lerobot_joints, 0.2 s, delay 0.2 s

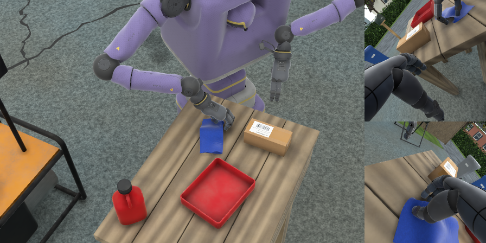R joints 16 68 -41 129 43 -46 18, 370 -256 819, 0 0 -100, 78 63 0, 28, tips 27 26 106, 26 70 106, 7 70 106. L joints 85 23 -114 125 26 -64 83, 359 7 837, -1 0 -100, -77 64 1, 83, tips 17 11 104, 26 -92 107, 7 -92 107. Torso joints 329. Camera 1289 -881 2112, -58 30 -75, 52 85 -6
{"right_j1.pos": 16.3, "right_j2.pos": 68.2, "right_j3.pos": -41.4, "right_j4.pos": 129.3, "right_j5.pos": 42.8, "right_j6.pos": -46.2, "right_j7.pos": 17.8, "right_grip.pos": 34, "right_thumb_x.pos": 26.7, "right_thumb_y.pos": 26.4, "right_thumb_z.pos": 105.7, "right_index_x.pos": 26.3, "right_index_y.pos": 69.8, "right_index_z.pos": 106.5, "right_middle_x.pos": 7.2, "right_middle_y.pos": 69.8, "right_middle_z.pos": 106.5, "left_j1.pos": 84.7, "left_j2.pos": 22.7, "left_j3.pos": -114.0, "left_j4.pos": 124.6, "left_j5.pos": 26.0, "left_j6.pos": -63.9, "left_j7.pos": 82.6, "left_grip.pos": 100, "left_thumb_x.pos": 16.8, "left_thumb_y.pos": 10.8, "left_thumb_z.pos": 104.2, "left_index_x.pos": 26.3, "left_index_y.pos": -91.8, "left_index_z.pos": 106.5, "left_middle_x.pos": 7.2, "left_middle_y.pos": -91.8, "left_middle_z.pos": 106.5, "t1.pos": 328.8}

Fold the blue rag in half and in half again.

{"right_j1.pos": 16.2, "right_j2.pos": 67.7, "right_j3.pos": -41.6, "right_j4.pos": 128.8, "right_j5.pos": 42.3, "right_j6.pos": -46.0, "right_j7.pos": 17.6, "right_grip.pos": 34, "right_thumb_x.pos": 26.7, "right_thumb_y.pos": 26.5, "right_thumb_z.pos": 105.7, "right_index_x.pos": 26.3, "right_index_y.pos": 69.5, "right_index_z.pos": 106.9, "right_middle_x.pos": 7.2, "right_middle_y.pos": 69.5, "right_middle_z.pos": 106.9, "left_j1.pos": 84.7, "left_j2.pos": 22.7, "left_j3.pos": -114.0, "left_j4.pos": 124.5, "left_j5.pos": 26.0, "left_j6.pos": -63.8, "left_j7.pos": 82.6, "left_grip.pos": 100, "left_thumb_x.pos": 16.8, "left_thumb_y.pos": 10.8, "left_thumb_z.pos": 104.2, "left_index_x.pos": 26.3, "left_index_y.pos": -91.8, "left_index_z.pos": 106.5, "left_middle_x.pos": 7.2, "left_middle_y.pos": -91.8, "left_middle_z.pos": 106.5, "t1.pos": 328.7}
